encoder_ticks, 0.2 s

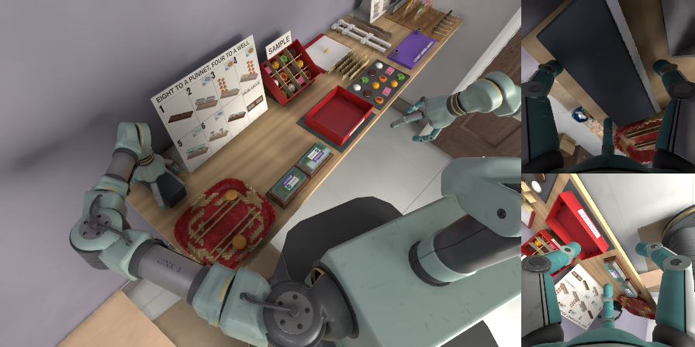R joints 101 94 -89 132 -118 86 53, 389 -400 204, 45 15 -88, -72 65 -25, 89, tips 0 -53 147, 45 26 147, -46 26 146. L joints 83 48 -93 73 -121 96 -68, 570 375 50, 0 -1 -100, 44 -90 1, 137, tips 0 77 147, 66 -39 147, -66 -38 147. Torso joints 297. Base. Camera 31 299 873, 47 -25 -85, -41 -91 5
3193,3114,1030,3546,709,3021,2655,89,0,-53,147,45,26,147,-46,26,146,2995,2593,989,2880,670,3145,1276,137,0,77,147,66,-39,147,-66,-38,147,297,0,0,2048

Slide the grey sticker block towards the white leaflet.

3194,3114,1030,3546,709,3021,2655,90,0,-53,147,45,27,147,-46,27,147,3015,2597,985,2887,670,3164,1270,137,0,77,147,66,-39,147,-65,-39,146,297,0,0,2048
